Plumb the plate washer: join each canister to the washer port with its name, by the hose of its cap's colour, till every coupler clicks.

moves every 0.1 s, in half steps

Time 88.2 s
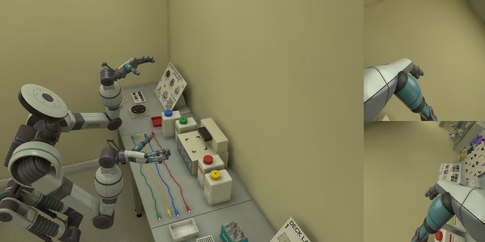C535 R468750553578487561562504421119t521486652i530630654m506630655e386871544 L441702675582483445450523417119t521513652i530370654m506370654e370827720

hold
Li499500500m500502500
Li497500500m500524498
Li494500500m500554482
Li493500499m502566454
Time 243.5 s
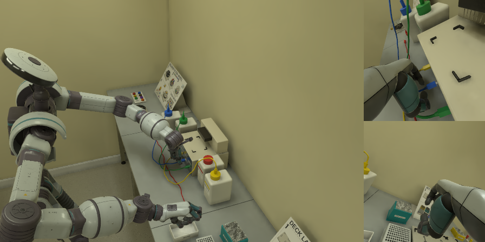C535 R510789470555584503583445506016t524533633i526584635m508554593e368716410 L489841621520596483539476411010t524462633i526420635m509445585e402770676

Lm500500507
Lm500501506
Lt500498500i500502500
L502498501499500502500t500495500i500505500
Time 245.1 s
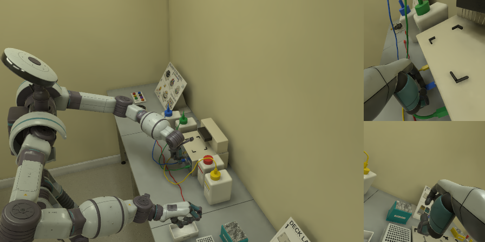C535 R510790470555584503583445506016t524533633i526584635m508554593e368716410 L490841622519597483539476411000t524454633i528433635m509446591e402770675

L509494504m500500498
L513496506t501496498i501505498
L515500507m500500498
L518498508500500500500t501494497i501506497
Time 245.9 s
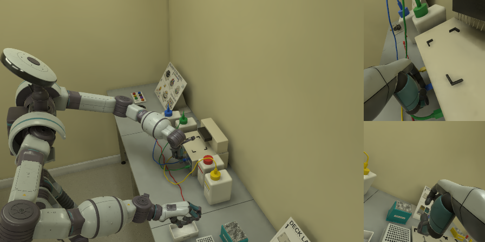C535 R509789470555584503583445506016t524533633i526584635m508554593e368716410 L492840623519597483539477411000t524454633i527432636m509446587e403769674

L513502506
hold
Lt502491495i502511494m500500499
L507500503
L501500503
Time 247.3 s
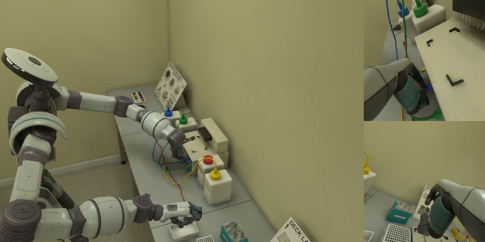C535 R510790470555584503584445506016t524533633i526584635m508554593e368716410 L492840623519597483539477411000t524455634i528434635m509445584e403770674

Lt500509501i498487499m499500508
Lt500510501i498486500m499498505
Lt500508500m500500503
L499498502t500503499i500497501m500500502
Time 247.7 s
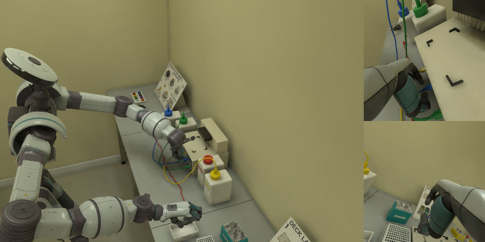C535 R510789470555584503583445506016t524533633i526584635m508554593e368716410 L492840623519597483539477411011t524464634i526419635m508445591e403770674

L491488500
L481476498m500501501e496488518
L469460496
L459444498t500502500i499499500
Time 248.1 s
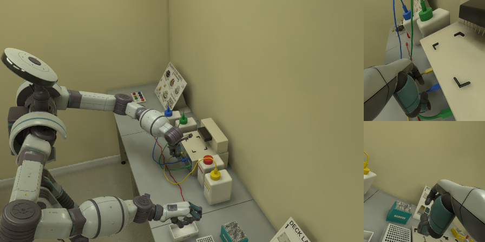C535 R510789470555584503583445506016t524533633i526584635m508554593e368716410 L487834622519597483539476411011t524464633i526420636m508446593e402768678

L452432500i499498500
L447420495500502500500e494458541
L447418482504510502500t500502500i500498499e508418539
L449416467507518499500e522386528
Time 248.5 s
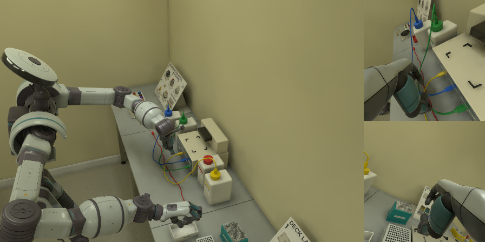C535 R510789471555584503583445506016t524533633i526584635m508554593e368716410 L476818620520597484535478409014t524466633i526417635m508446593e400759686

L459428450510526498500i500499500e531382505
L469442439512532499500e536384484
L480454433514536498500e538388465
L487462432514536498500e536394455
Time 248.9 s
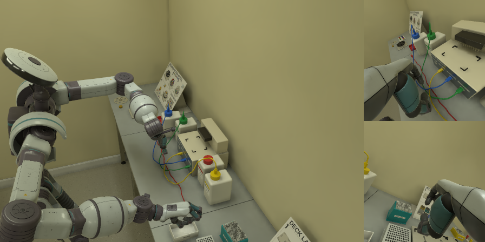C535 R510789470555584503583445506016t524533633i526584635m508554593e368716410 L470807608520597489512486402015t524467633i526417635m508446593e407736685

L489466433514536498500e531420453
L490470436513536495500e524448454
L495474436513536495500e521464455
L499476436513536495500e520468452
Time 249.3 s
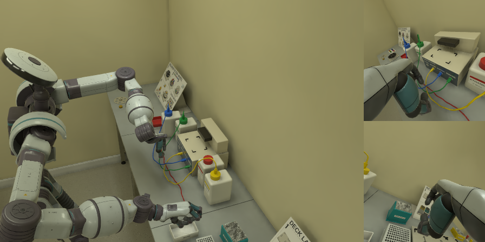C535 R510789470555584503583445506016t524533633i526584635m508554593e368716410 L469800595521598493486496401015t524467633i526417635m508446593e413722675

L504486435513536495500e520472452
L509490438514536493500e517474453
L517494440514536493500e516476452
L521500441514536493500e516480452
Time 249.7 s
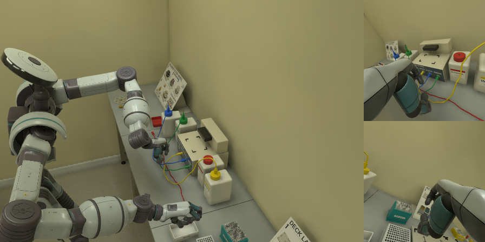C535 R510789470555584503583445506016t524533633i526584635m508554593e368716410 L471799582523597497461507408015t524467633i526417635m508446593e417717664

L529508443512536493500e516486452
L535516444512536493500e512506459
L541520444512536493500e510524465
L547528447512536493500e508552473
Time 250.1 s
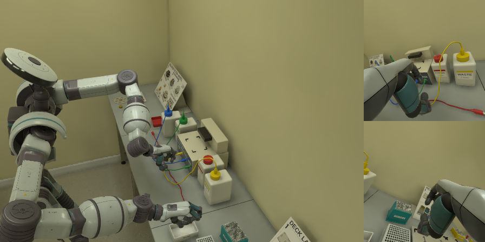C535 R510789470555584503583445506016t524533633i526584635m508554593e368716410 L479802570527596500439518423015t524467633i526417635m508446593e419717655

L549542448512536493500e507584481
L550552448512534493500e500606485
L550566448512534493500e495618482
L547576447511534492500e490626480
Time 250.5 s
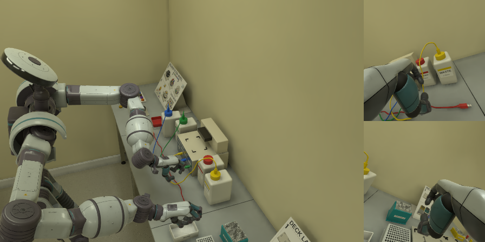C535 R510789470555584503583445506016t524533633i526584635m508554593e368716410 L490813559530595503423526442015t524467633i526417635m508446593e420736650

L539592450510530493500e482636478
L532598455508526493500e471638478
L524602463505520494500e460636477
L516598470503516495500e456632475
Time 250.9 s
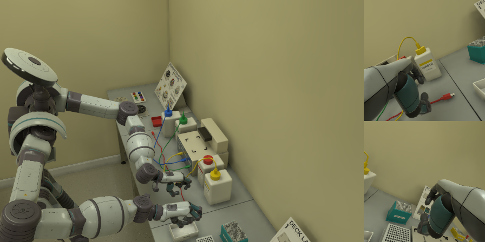C535 R510789470555584503583445506016t524533633i526584635m508554593e368716410 L496833550533594503415531458016t524467633i526417635m508446593e415763644

L509580480503510495500e458608481
L505556489501506494500e467576487
L503528495e478540494
Le491518500
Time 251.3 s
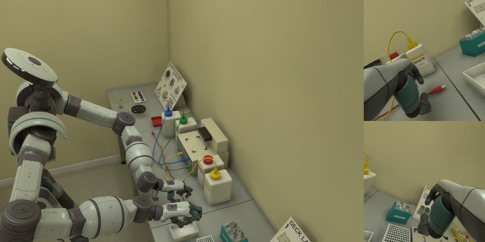C535 R510789470555584503583445506016t524533633i526584635m508554593e368716410 L497842547535593502414534462016t524467633i526417635m508446593e409779640

hold
L501502503500500500500
hold
hold
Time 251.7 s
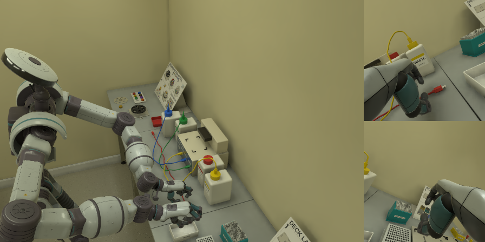C535 R510789470555584503583445506016t524533633i526584635m508554593e368716410 L497842547536593502414534462016t524467633i526417635m508446593e409780640

hold
L504504495497500507500e491516496
L512508493492502516500e485528489
L519514487491504524500e491520482
